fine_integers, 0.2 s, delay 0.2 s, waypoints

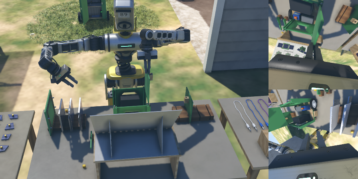R 439 -339 330, -5 64 -77, 7 -76 -64, 24. L 480 94 417, 33 0 -94, 0 100 0, 5. Base. Camera 1847 -116 1334, -79 8 -61, 10 100 0
43930,-33906,33027,-24407,-1042,359,2396,48042,9389,41655,25,28059,-3,540,0,0,0

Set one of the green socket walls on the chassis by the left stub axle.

43936,-33880,33106,-24406,-1040,360,2397,48363,9366,40944,34,28133,34,46,-62,1,1
